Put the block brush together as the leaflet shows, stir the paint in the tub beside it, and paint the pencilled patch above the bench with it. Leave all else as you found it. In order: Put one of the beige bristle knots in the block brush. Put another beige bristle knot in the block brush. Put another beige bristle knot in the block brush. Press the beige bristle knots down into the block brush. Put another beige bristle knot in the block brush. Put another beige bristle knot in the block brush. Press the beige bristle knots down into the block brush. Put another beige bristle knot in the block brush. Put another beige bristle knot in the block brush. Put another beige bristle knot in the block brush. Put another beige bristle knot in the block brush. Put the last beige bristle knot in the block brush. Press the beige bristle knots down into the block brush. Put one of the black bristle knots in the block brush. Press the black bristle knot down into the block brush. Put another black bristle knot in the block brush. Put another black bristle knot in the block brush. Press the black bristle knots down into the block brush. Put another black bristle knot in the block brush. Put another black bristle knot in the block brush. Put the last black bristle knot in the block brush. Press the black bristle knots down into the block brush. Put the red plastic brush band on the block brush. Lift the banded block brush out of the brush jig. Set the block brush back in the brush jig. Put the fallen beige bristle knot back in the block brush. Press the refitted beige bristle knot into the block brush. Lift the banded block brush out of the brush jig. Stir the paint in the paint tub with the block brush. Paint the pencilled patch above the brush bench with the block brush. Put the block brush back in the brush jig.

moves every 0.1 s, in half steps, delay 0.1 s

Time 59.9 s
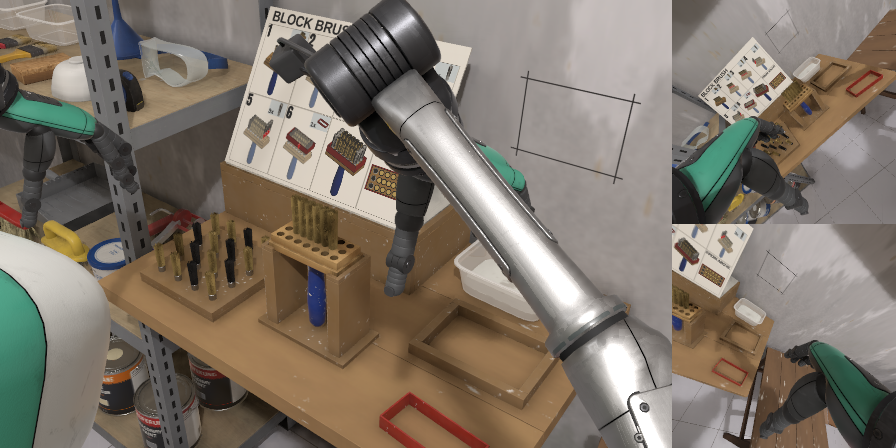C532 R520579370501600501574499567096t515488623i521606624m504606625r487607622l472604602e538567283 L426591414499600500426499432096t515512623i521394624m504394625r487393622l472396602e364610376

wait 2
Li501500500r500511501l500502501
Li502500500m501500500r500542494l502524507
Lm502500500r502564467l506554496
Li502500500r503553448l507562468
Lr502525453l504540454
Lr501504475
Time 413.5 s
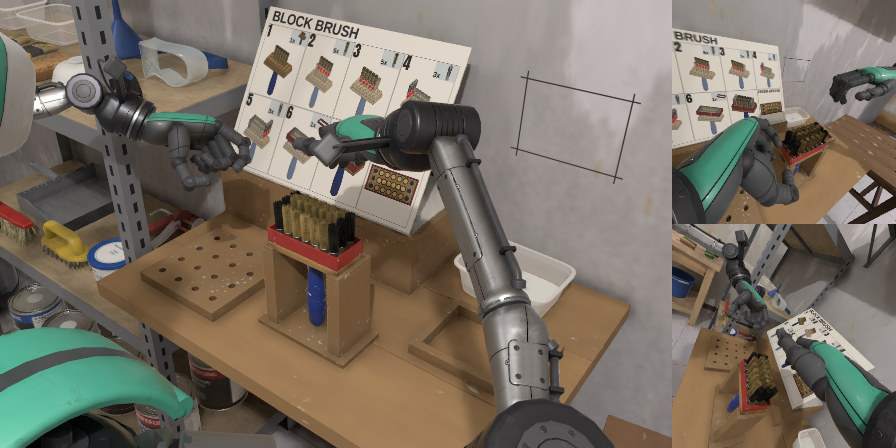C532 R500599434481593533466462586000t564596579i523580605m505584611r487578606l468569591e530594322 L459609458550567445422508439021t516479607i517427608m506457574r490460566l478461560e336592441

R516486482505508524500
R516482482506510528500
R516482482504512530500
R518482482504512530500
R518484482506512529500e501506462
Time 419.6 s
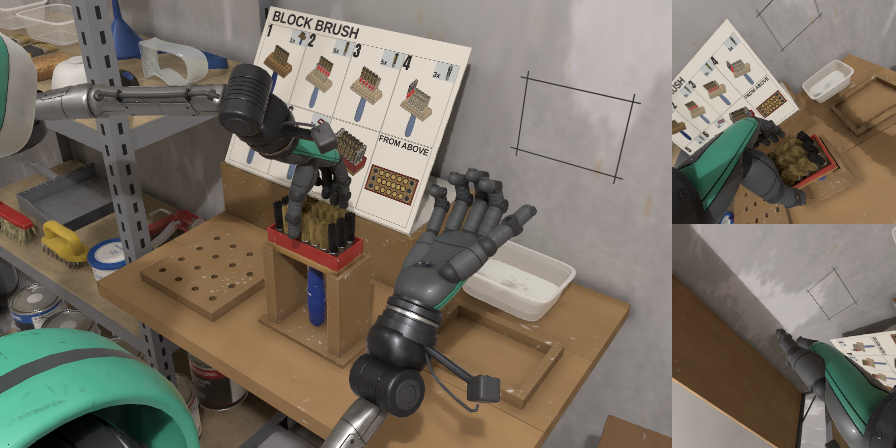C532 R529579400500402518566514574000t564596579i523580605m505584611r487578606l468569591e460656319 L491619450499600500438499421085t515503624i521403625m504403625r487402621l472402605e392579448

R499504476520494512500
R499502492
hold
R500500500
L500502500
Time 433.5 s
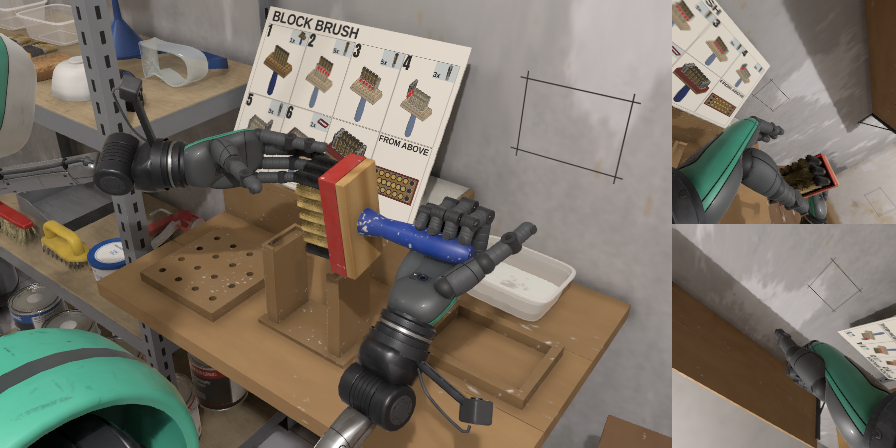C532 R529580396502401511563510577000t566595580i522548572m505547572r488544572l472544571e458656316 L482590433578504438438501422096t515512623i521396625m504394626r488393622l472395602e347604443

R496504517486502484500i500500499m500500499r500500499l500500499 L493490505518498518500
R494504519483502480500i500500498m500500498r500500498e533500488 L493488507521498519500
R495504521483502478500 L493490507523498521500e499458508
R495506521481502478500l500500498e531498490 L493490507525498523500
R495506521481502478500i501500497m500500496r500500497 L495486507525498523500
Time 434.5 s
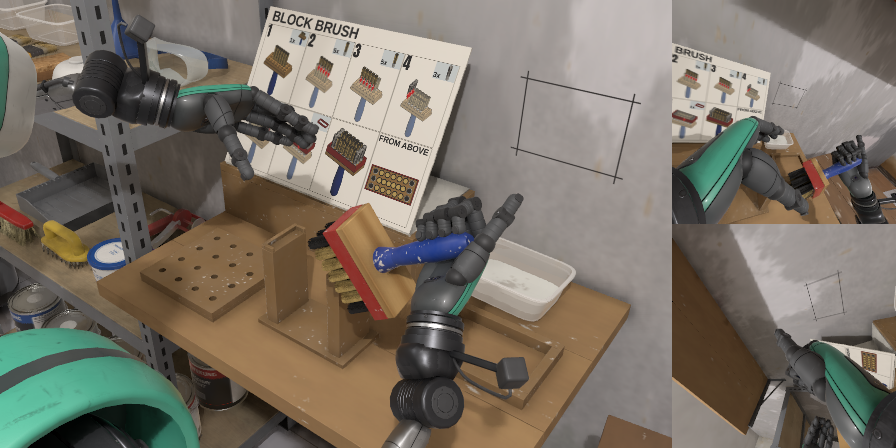C532 R525585408467415542570508571000t566595580i523548572m505546571r488543571l472543570e477654308 L480586437570554453440509421096t515512623i521396625m504394626r488393622l472395602e350589448

R490506528477502475500 L505486507525498525500
R491504525477504475500 L507486507525496523500
R491504525476504473500i500500497r500500497 L507486507525496523500
R491502525476502473500 L507488505525498523500
R489502526476502473500i500500497 L508488503523498521500
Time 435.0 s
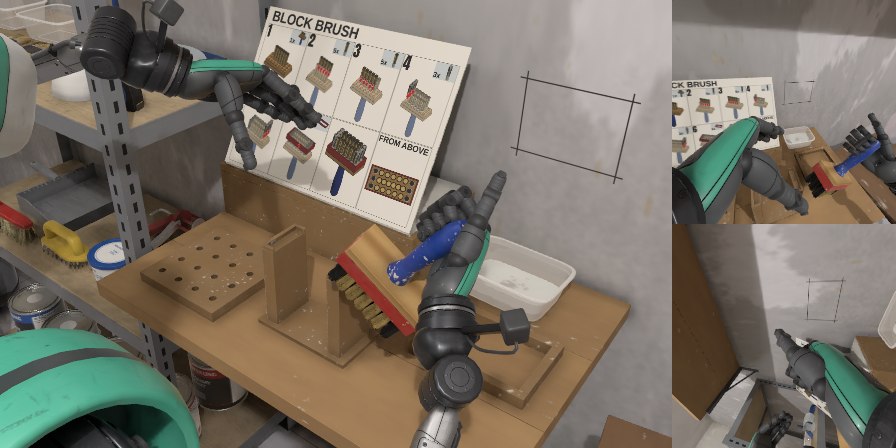C532 R522587416450437559573505568000t566595580i522547571m505545571r488542571l472543570e492648302 L481584440556577471439514422096t515512623i521396625m504394626r488393622l472395602e360583450

R489502526478504473500r500500497 L510488503521498519500e536466501
R489502526479504475500i500500497 L508490503520498517500
R491502525479502475500 L506492503518498516500
R491506527479502475500i500500497 L506496503516498514500
R491504525479504477500r500500497 L504494503509498509500
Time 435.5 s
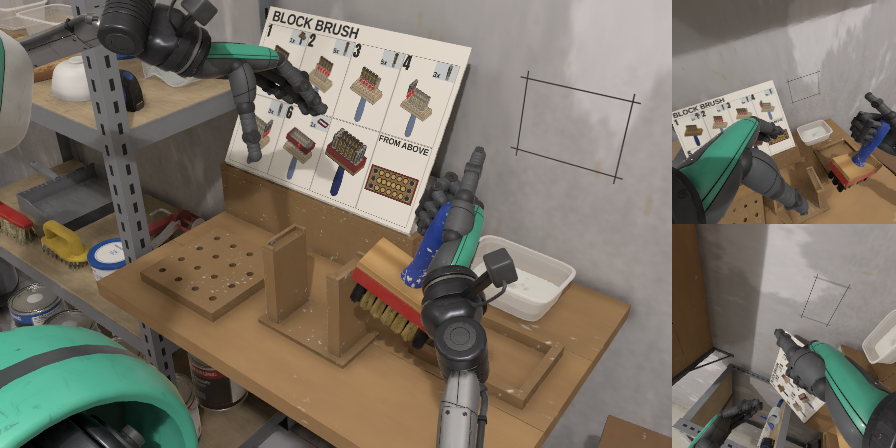C532 R519590424438466571576500566000t566595580i522547570m505545571r488542570l472543570e513630297 L483582442541591489438518424096t515512623i521396625m504394626r488393622l472395602e371574451

R491504521481504478500
R490504519481502478500i500500497
R491502521483502478500
R494502519484502482500m500500497
R498504512486502484500i500500498m500500498r500500498
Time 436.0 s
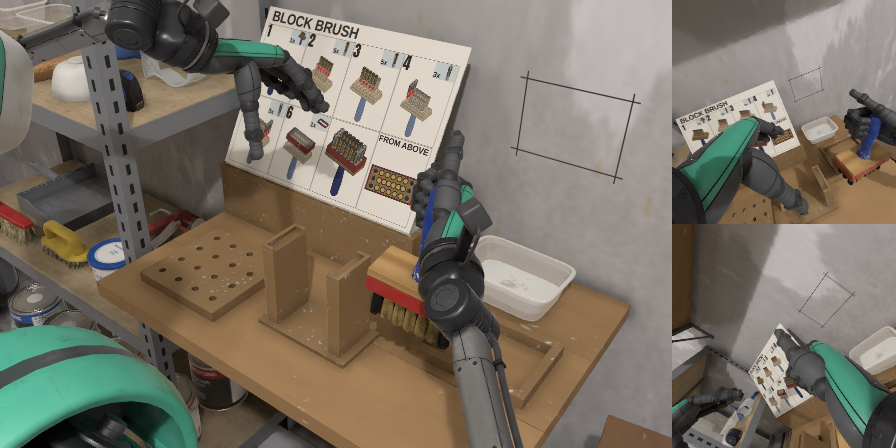C532 R516591430436488576577496564000t566595580i522546570m505545570r489542570l472543570e525611296 L483582442538592491438519424096t515512623i521396625m504394626r488393622l472395602e372573451

R503502506491502489500i500500499r500500499
Ri500500498m500500497r500500497
hold
hold
hold
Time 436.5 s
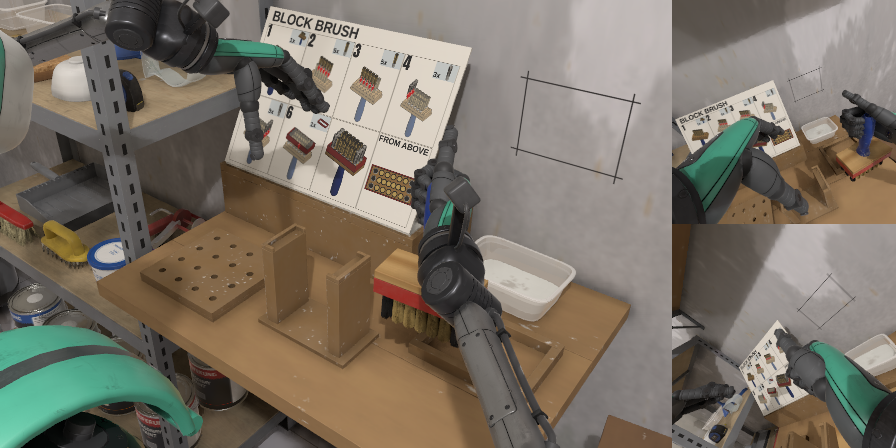C532 R516593432436497577577495564000t566595580i522546570m505544570r489541570l472543570e529599296 L483582442538592491438519424096t515512623i521396625m504394626r488393622l472395602e372573451

B501500500
B506500500
B513500500
R502502502 B520500500
B525500500
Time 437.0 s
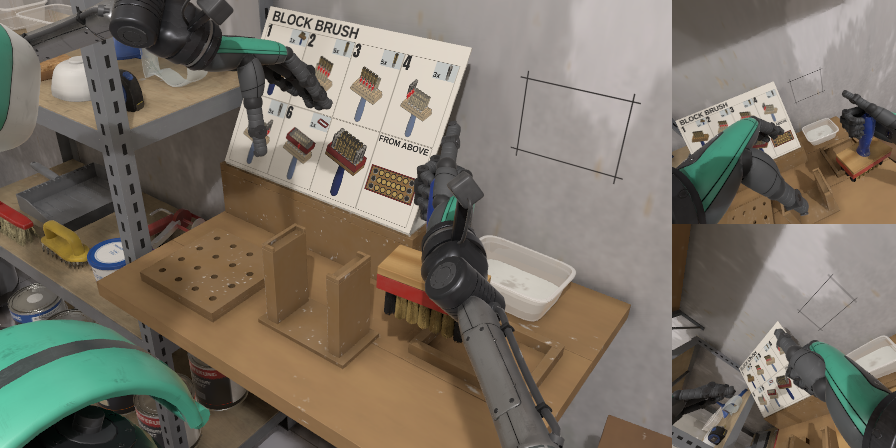C532 R518592434436497577577494564000t566595580i522546570m505544570r489541570l472543570e530599298 L485581444539592492438519424096t515512623i521396625m504394626r488393622l472395602e373573453

B530500500
L500500500 B534500500
B537500499
B538500499
B538500500
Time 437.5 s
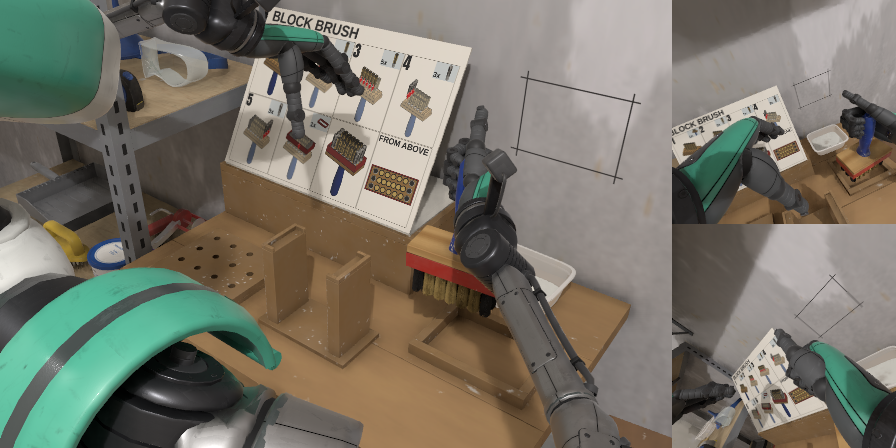C532 R530593450436497577577495564000t566595580i522546570m505544570r489541570l472543570e543599314 L498582460538592491438519424096t515512623i521396625m504394626r488393622l472395602e386573468

B537500500
B535500500
L498498498502500500500 B530500499
B525500500
B519500500
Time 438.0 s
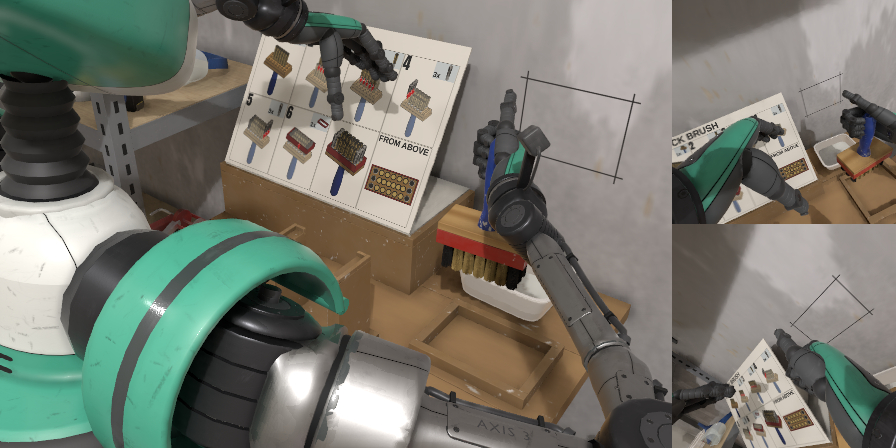C532 R541593463436497577577495564000t566595580i522546570m505544570r489541570l472543570e553599327 L509582474538592492438519424096t515512623i521396625m504394626r488393622l472395602e397574482

B513500500
hold
hold
hold
hold
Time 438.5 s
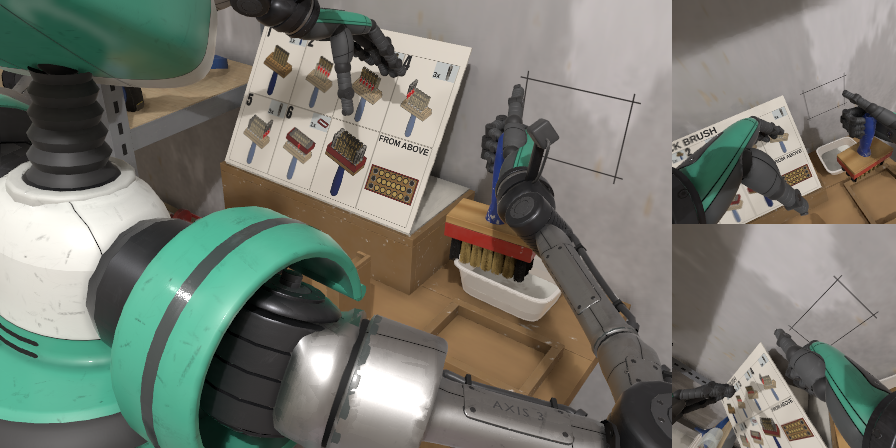C532 R543593465436497577577495564000t566595580i522546570m505544570r489541570l472543570e555599330 L510582476538592492438519424096t515512623i521396625m504394626r488393622l472395602e399573484

hold
hold
hold
hold
R512500517502502500500 Le504508503
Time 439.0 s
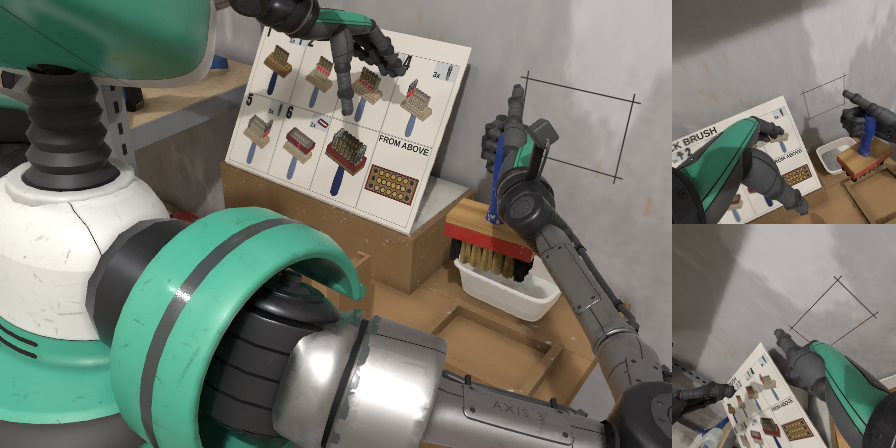C532 R543593465436497577577495564000t566595580i522546570m505544570r489541570l472543570e555599330 L510582476538592492438519424096t515512623i521396625m504394626r488393622l472395602e399573484

R527504537502506500500
R542514555502508498500i500500499m500501499r500501499
R548506560503510496500
R544524557502510498500
R539528551502510498500
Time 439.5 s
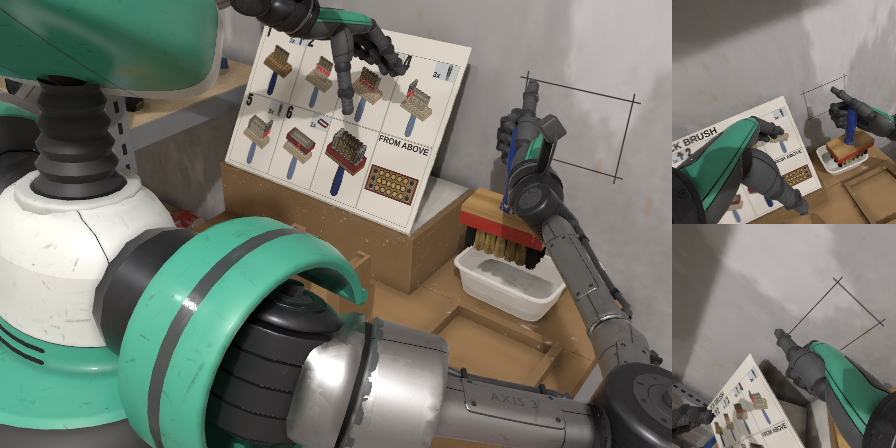C532 R553595479441495581581492558000t566595580i522546570m505545571r489542570l472543570e556606343 L510582476538592492438519424096t515512623i521396625m504394626r488393622l472395602e399574485

R532538542502508498500e472560546
R524542531502508498500
R514532514500506500500i500500496m500500496r500500496
R504514503i500500497
Ri500500499m500501499r500500499
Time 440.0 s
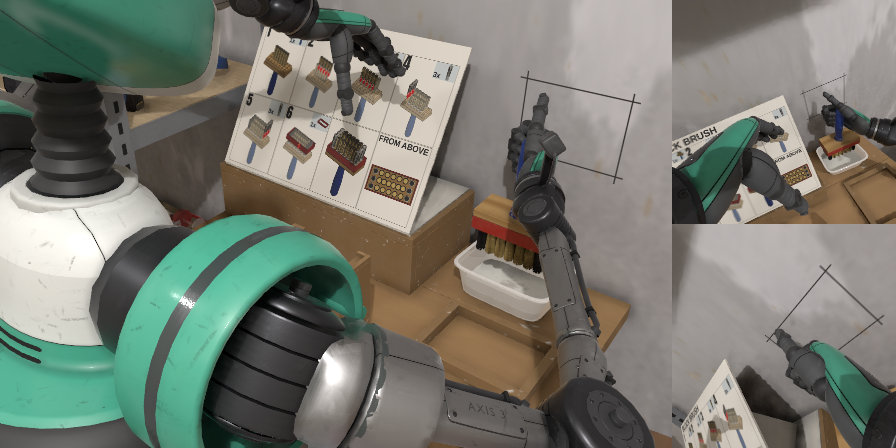C532 R558603486445495584584491554000t566595580i522546569m505544570r489541570l472543570e550618350 L510582476538592492438519424096t515512623i521396625m504394626r488393622l472395602e399574484

Ri501500498m500500497r500500497
hold
hold
R501516496
R503534494
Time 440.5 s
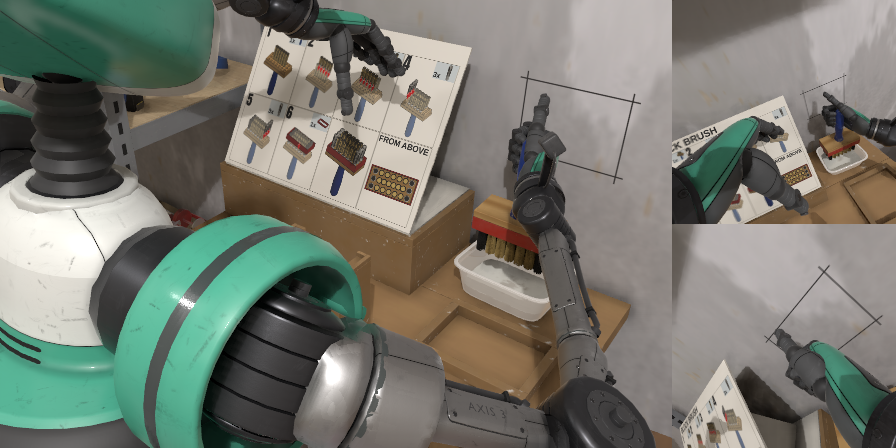C532 R558603485446495584584491554000t566595580i523546569m505544570r489541569l472543570e550618350 L510582476538592492438519424096t515512623i521396625m504394626r488393622l472395602e399574484

R501550494
R502552498
R500548500
R500534500
R500520498
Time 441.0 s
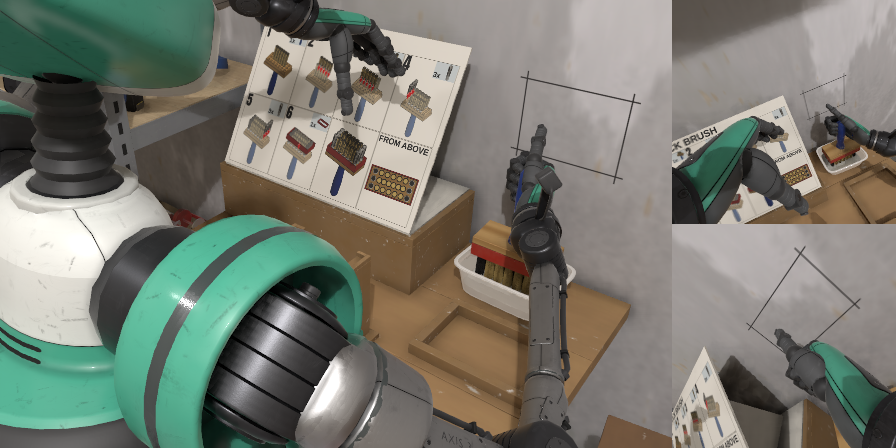C532 R559616485446495584584491554000t566595580i523546569m505544570r489541569l472543570e539633352 L510582476538592492438519424096t515512623i521396625m504394626r488393622l472395602e399574484

R500510498
R498504500
hold
hold
hold
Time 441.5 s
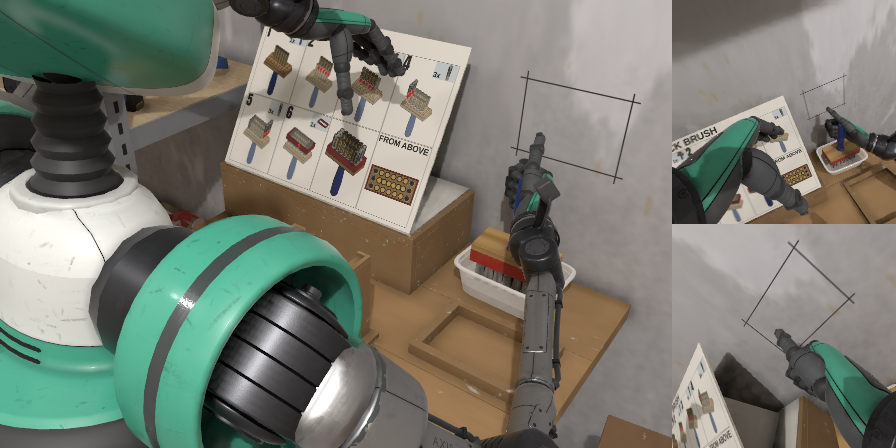C532 R559618485446495584584491554000t566595580i523546569m505544569r489541569l472543570e538635353 L510582476538592492438519424096t515512623i521396625m504394626r488393622l472395602e399574484

R494498497
R489500493
R488500487
R490498483i500500499m500501499r500501499
R500496486i500500498m500500497r500500497
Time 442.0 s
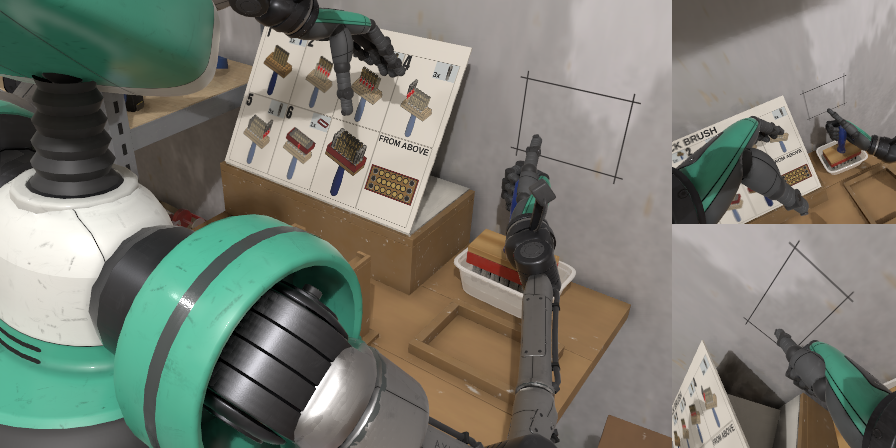C532 R557618482446495584584491554000t566595580i523546569m505544570r489541569l472543570e539635350 L510582476538592492438519424096t515512623i521396625m504394626r488393622l472395602e399574484

R509498491
R516498502i500500499m500501499r500501499
R520498514m500501499r500501499
R521496521
R515498522m500501499r500501499
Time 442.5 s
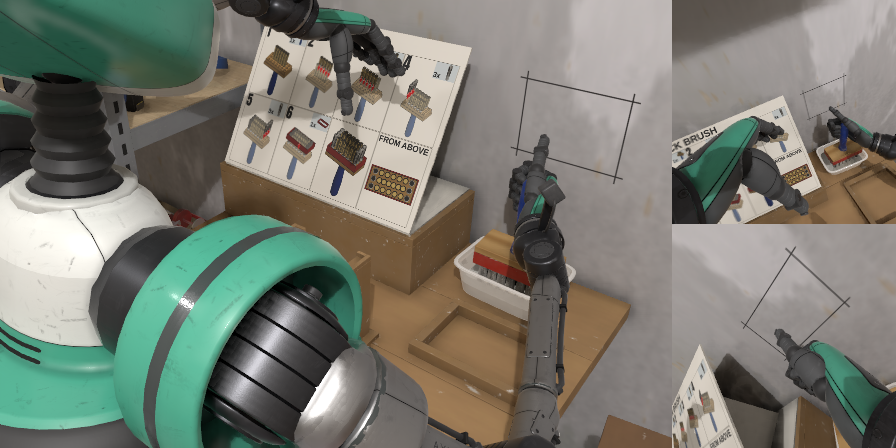C532 R561618484445495584584491554000t566595580i523545569m505544570r489541570l472543570e537635353 L510582476538592492438519424096t515512623i521396625m504394626r488393622l472395602e399574484

R507496521
R498498518i500500497m500500496r500500496
R489498511
R482500502
R479500491
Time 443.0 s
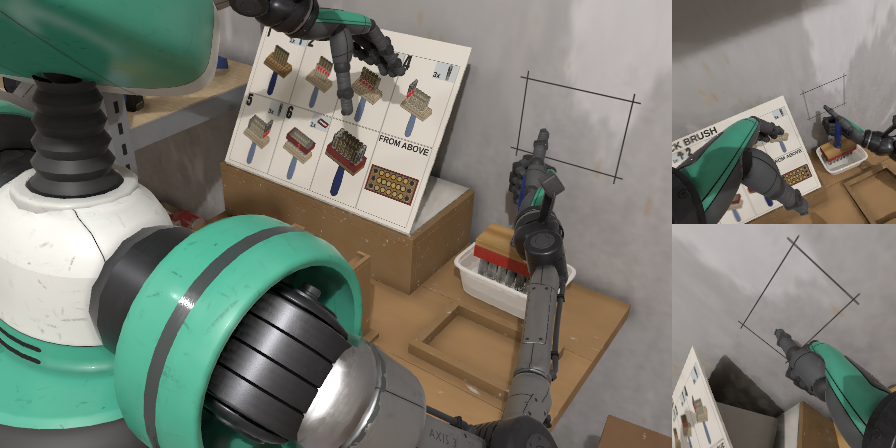C532 R560618488446495584584491554000t566595580i523545569m505544569r489541569l472543570e537635357 L510582476538592492438519424096t515512623i521396625m504394626r488393622l472395602e399574484

R478502483
R481500478
R485500476
R491500477
R498498482
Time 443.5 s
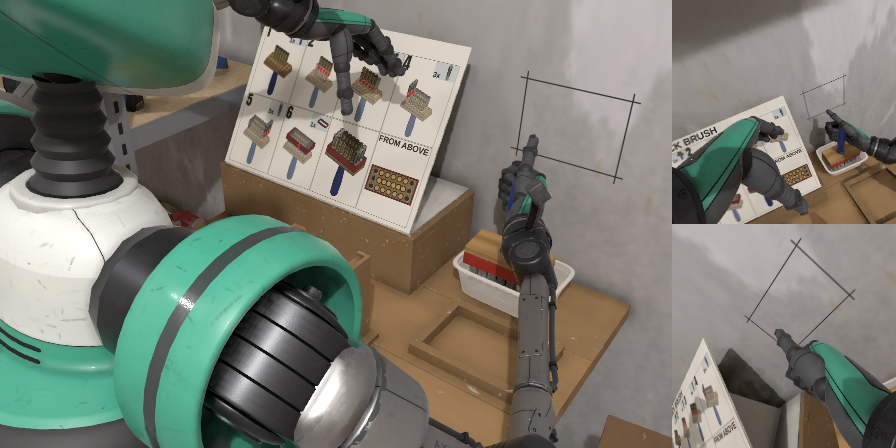C532 R556618483446495584584491554000t566595580i523545568m505544569r489541569l472543570e538635350 L510582476538592492438519424096t515512623i521396625m504394626r488393622l472395602e399574484

R509498489
R516498496
R521498507i500501499m500501499r500501499
R524498515
R519498522l500500499
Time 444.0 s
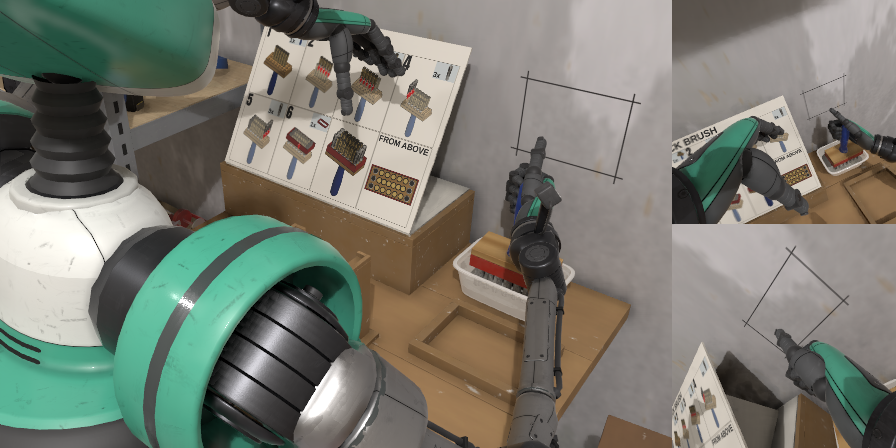C532 R560618483446495584584491554000t566595580i523545569m505544570r489541570l472543570e537636352 L510582476538592492438519424096t515512623i521396625m504394626r488393622l472395602e399574484

R513498524m500501499r500501499
R505498522i500500497m500500497r500500497
R498498516
R489498511
R482498504
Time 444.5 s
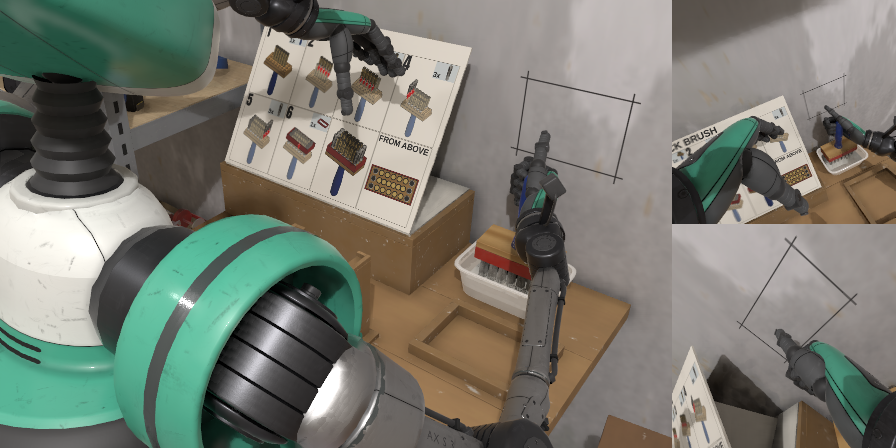C532 R561618488446495584584491554000t565595580i522545568m505544569r489541569l472543569e536635357 L510582476538592492438519424096t515512623i521396625m504394626r488393622l472395602e399574484

R479498493
R480498483
R481498476
R484500474
R491500475i500501499m500501499r500501499
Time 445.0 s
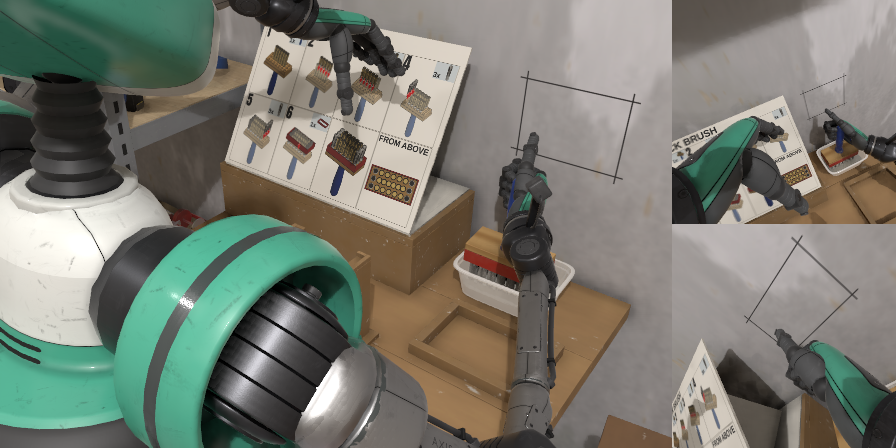C532 R556618484446495584584491554000t565595580i522545568m505544569r489541569l472543569e538635353 L510582476538592492438519424096t515512623i521396625m504394626r488393622l472395602e399574484

R499498480
R510498487i500500498m500500497r500500497
R516498496
R519498508i500501499m500501499r499501499
R520498516i500501499m500501499r499501499
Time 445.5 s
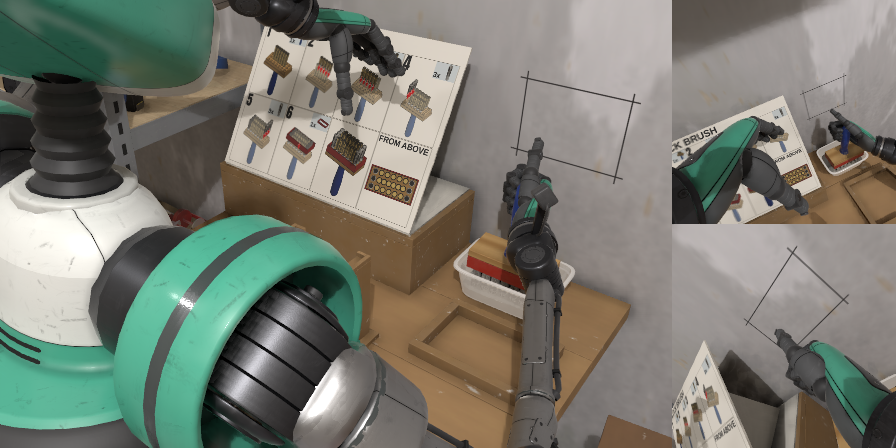C532 R558618481446495584584491554000t565595580i522545568m505544569r489541569l472543569e538636349 L510582476538592492438519424096t515512623i521396625m504394626r488393622l472395602e399574484

R521498521
R515498522e502490528
R507498521i500500497m501500497r500499497
R498496518
R489500509i500500499m500501499r500501499
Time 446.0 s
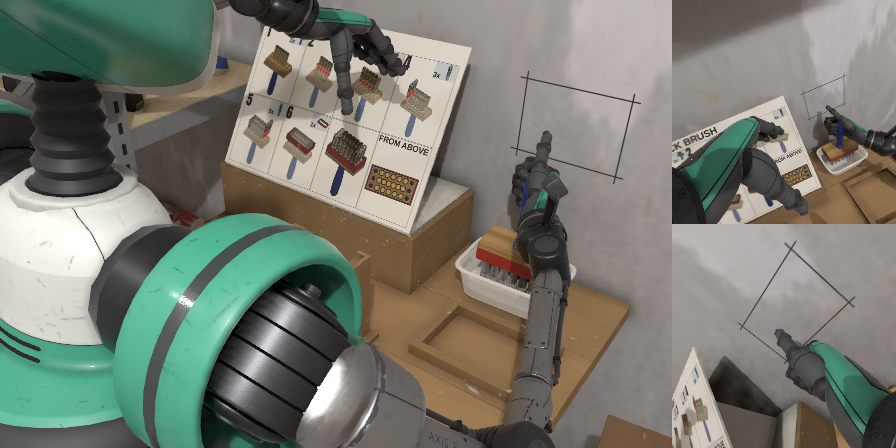C532 R561618487445495584584491554000t565595580i522545568m505544569r488541569l472543569e536635357 L510582476538592492438519424096t515512623i521396625m504394626r488393622l472395602e399574484

R484498502i500500498m500500497r500500497
R481500492
R478498485
R479498479
R484498474i500501499m500501499r500501499
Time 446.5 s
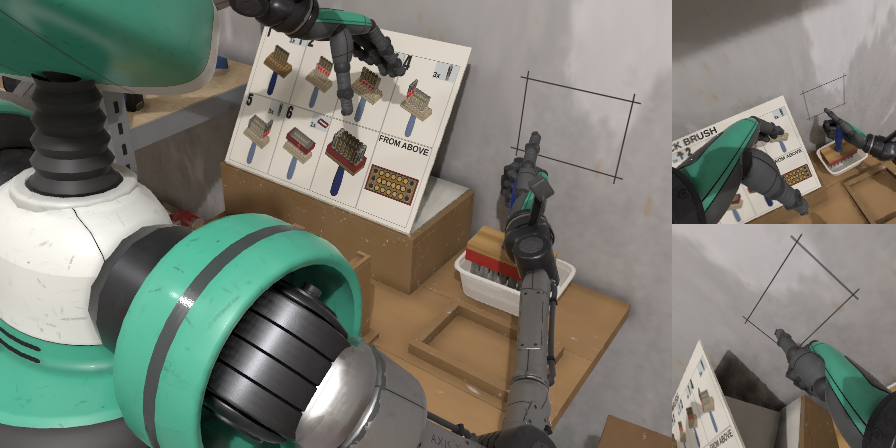C532 R557618486446495584584491554000t565595580i522545568m505544569r488541569l472543569e537635354 L510582476538592492438519424096t515512623i521396625m504394626r488393622l472395602e399574484

R493500477
R502498482i500500498m500500497r500500497
R511498491
R514498498
R519498508i500501499m500501499r500501499
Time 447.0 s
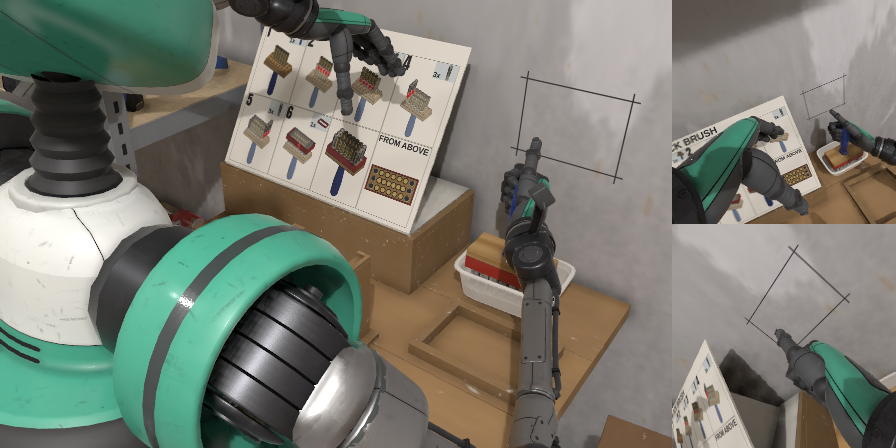C532 R557618481446495584584491554000t565595580i522545568m505544569r488541569l472543569e538635349 L510582476538592492438519424096t515512623i521396625m504394626r488393622l472395602e399574484

R522498515
R519496520
R513498522m500501499r500501499
R505498522i500500497m500500496r500500497
R500498518i500501499m500501499r500501499
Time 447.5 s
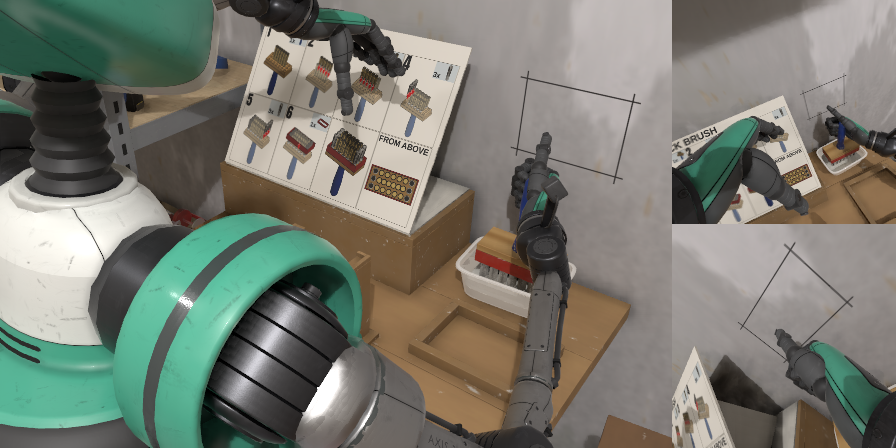C532 R561618486445495584584491554000t565595580i522545568m505544569r488542570l472543569e536635356 L510582476538592492438519424096t515512623i521396625m504394626r488393622l472395602e399574484

R497498510
R499498504i500500497m500500497r500500497
hold
hold
R492498501500496500500i500500498
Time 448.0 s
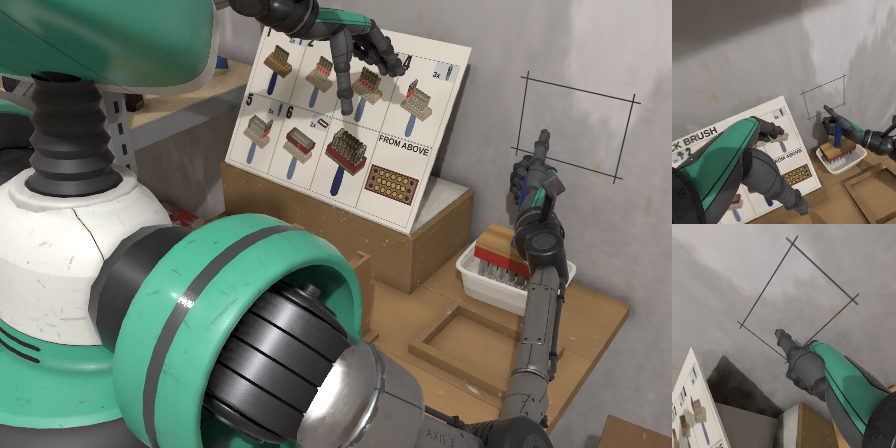C532 R561618488446495584584491554000t565595580i522545567m505544569r488541569l472543569e536635358 L510582476538592492438519424096t515512623i521396625m504394626r488393622l472395602e399574484

R486498502500492500500i500500498
R481498494500492500500
R482498482500492498500
R484498474498492498500i500501499m500501499r500501499
R486496472498490498500
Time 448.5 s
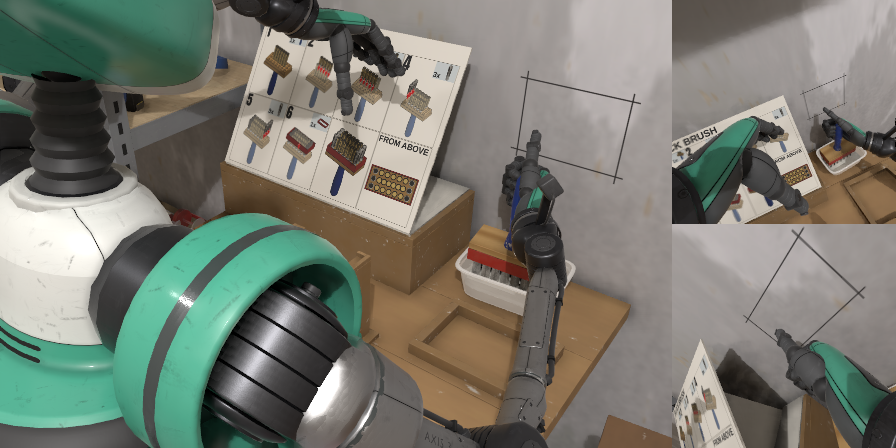C532 R557618485440495580580491560000t565595580i522545567m505544569r488541569l472543569e536636355 L510582476538592492438519424096t515512623i521396625m504394626r488393622l472395602e399574484

R491498477i500500498m500500497r500500497
R498498484500498500500i500501499m500501499r500501499
R505500493i500500497m500500497r500500497
R510498501r500500497
R515498510
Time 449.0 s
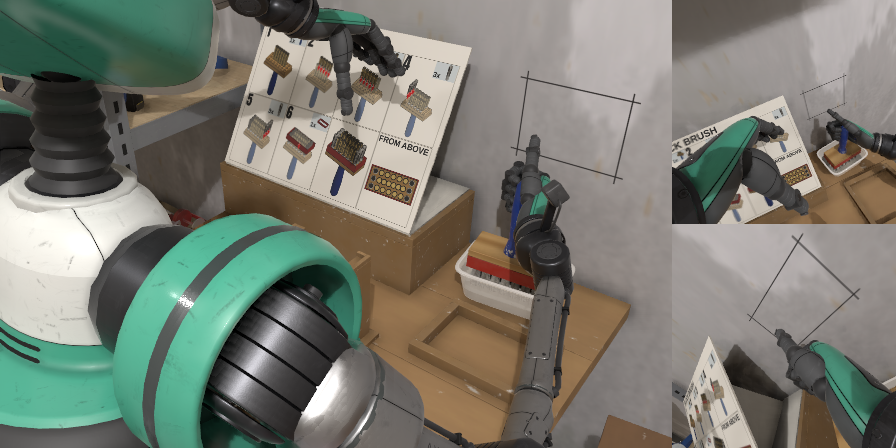C532 R557618482438495578578491562000t565595580i522545567m505544569r488541569l472543569e536637353 L510582476538592492438519424096t515512623i521396625m504394626r488393622l472395602e399574484

R516498516
R515500520i500501499m500501499r500501499
R513498521
R507498519
R500498514i500500497m500500497r500500497
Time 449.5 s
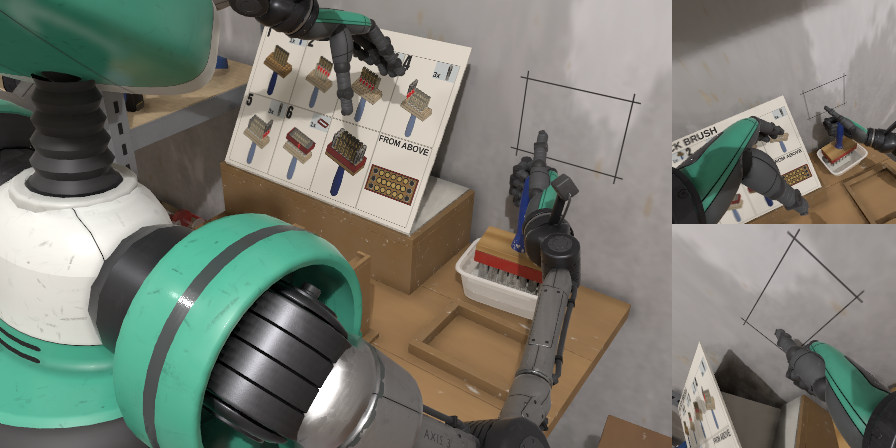C532 R560618486438495578578491562000t565595580i522545568m505544569r488541569l472543569e535636359 L510582476538592492438519424096t515512623i521396625m504394626r488393622l472395602e399574484

R493500507i500501499m500501499r500501499
R488500500i500500497m500500497r500500497
R483498490e507500479
R481498480
R483498476i500501499m500501499r500501499
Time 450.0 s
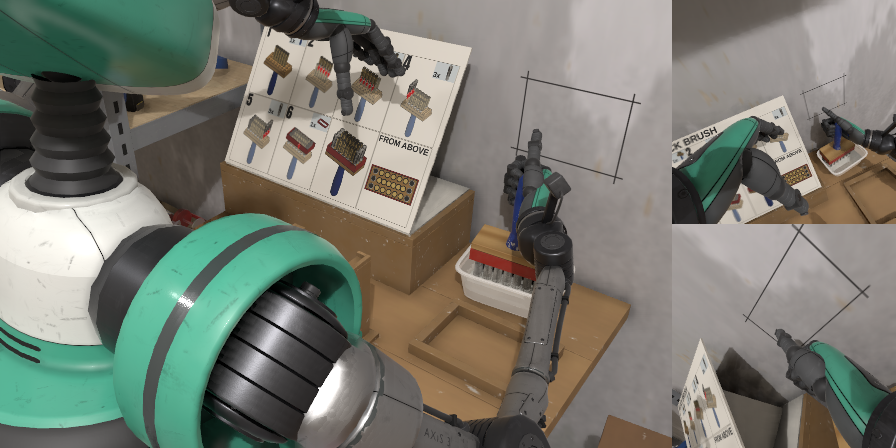C532 R557618486438495578578491562000t565595580i522545567m505544569r488541569l472543569e536636357 L510582476538592492438519424096t515512623i521396625m504394626r488393622l472395602e399574484

R485498478
R491498481i500500498m500500497r500500497
R498498486
R507498493
R512498500
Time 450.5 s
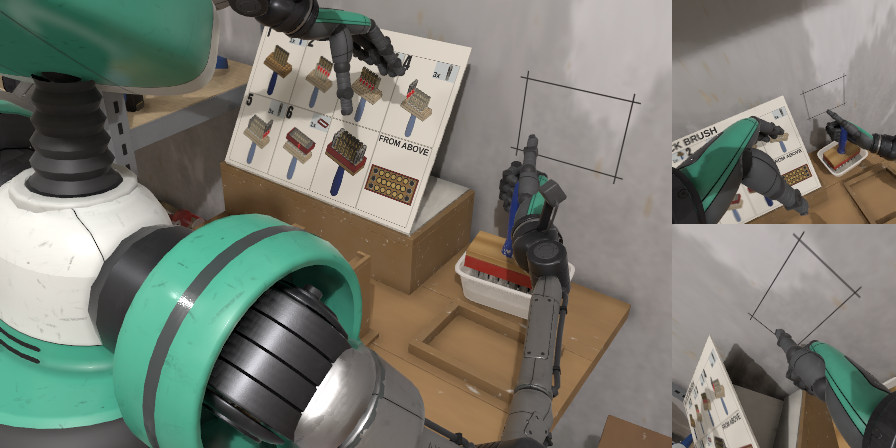C532 R556618482438495578578491562000t565595580i522544567m505544569r488541569l472543569e536636352 L510582476538592492438519424096t515512623i521396625m504394626r488393622l472395602e399574484

R515498510
R518496518
R517498522i500501499m500501499r500501499
R513498522i500500498m500500497r500500497
R505500520
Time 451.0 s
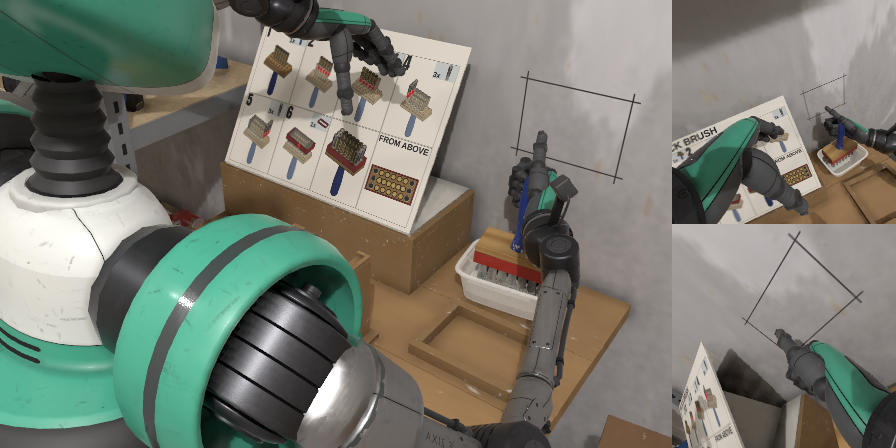C532 R560618486438495578578491562000t565595580i522545567m505544569r488541569l472543569e535635359 L510582476538592492438519424096t515512623i521396625m504394626r488393622l472395602e399574484

R500496514i500501499m500501499r500501499
R493498505i500501499m500501499r500501499
R488498498
R484498488
R484498482m500501499
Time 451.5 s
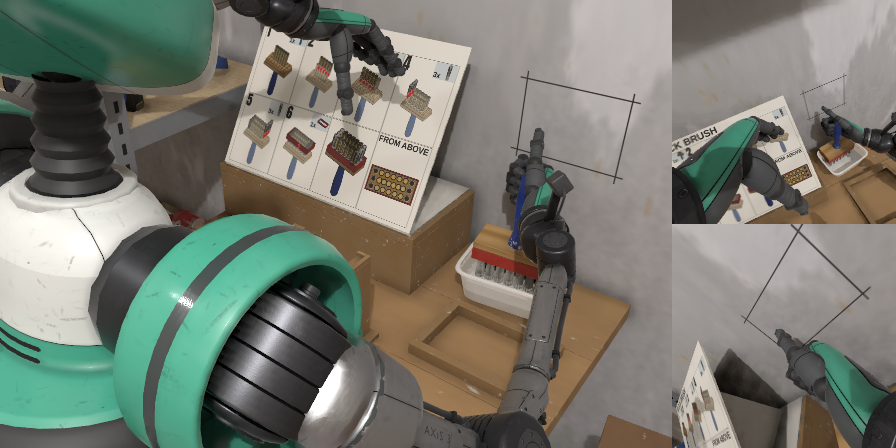C532 R558618487438495578578491562000t565595580i522545568m505544569r488541569l472543570e535636359 L510582476538592492438519424096t515512623i521396625m504394626r488393622l472395602e399574484

R485498478i500500497m500500496r500499497
R485498476i500501499m500501499r500501499
R489498479i500500497m500500497r500500497
R498498484m500500497
R505498491
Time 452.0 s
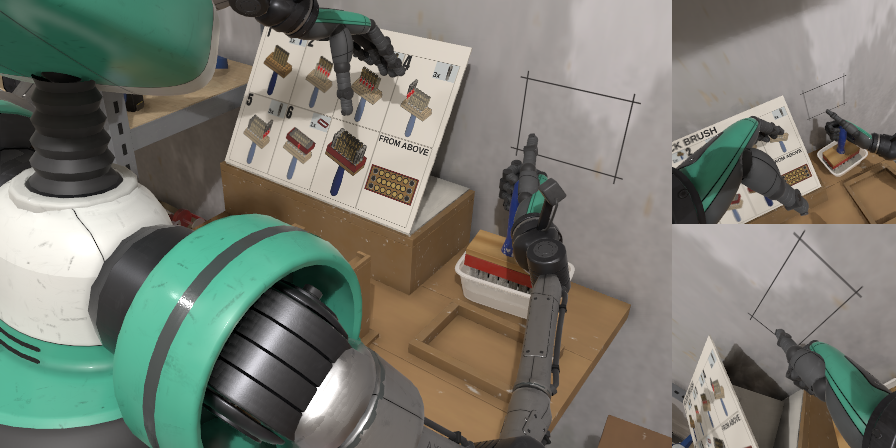C532 R556618482438495578578491562000t565595580i522545567m505544569r488541569l472543570e536637353 L510582476538592492438519424096t515512623i521396625m504394626r488393622l472395602e399574484

R512500498
R517498510i500500498
R518498516i500501499m500501499r500501499
R515498520
R511500523i500500498m500500497r500500497e503490526
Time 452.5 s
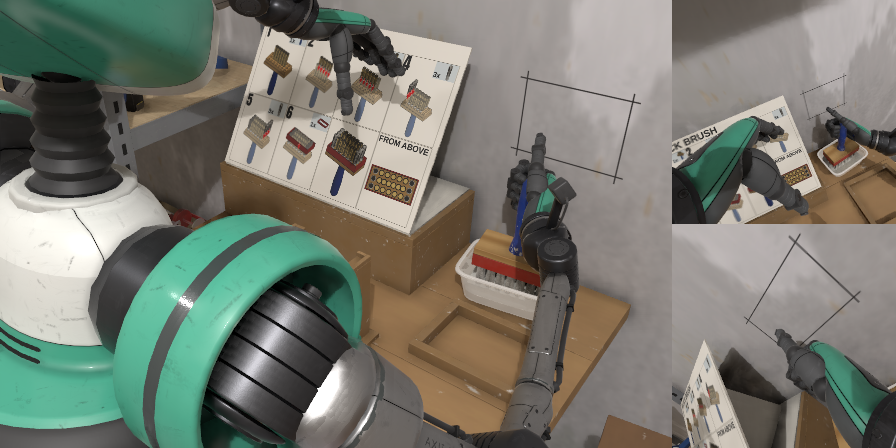C532 R559618484438495578578491562000t565595580i522545567m505544569r489541569l472543570e535636355 L510582476538592492438519424096t515512623i521396625m504394626r488393622l472395602e399574484

R505498522i500501499m500501499r500501499
R498498516
R493498507i500500498m500500497r500500497
R488498498
R484498488
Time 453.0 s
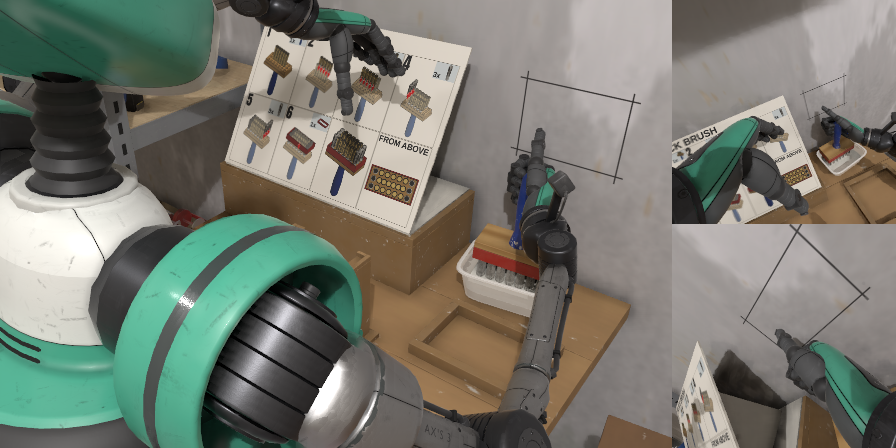C532 R559618488438495578578491562000t565595580i522545567m505544569r489541569l472543570e535635360 L510582476538592492438519424096t515512623i521396625m504394626r488393622l472395602e399574484

R484498482
R485498478
R487498476i500500498
R491498479
R498498484
